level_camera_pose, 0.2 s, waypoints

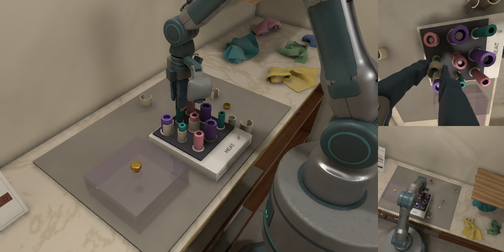R -18 579 795, 0 100 -1, 46 -1 -89, 27. Camera 727, 1 65 76, 100 -1 0
R496645449500600499546499411027

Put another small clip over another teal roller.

R496650449500600499547499411000
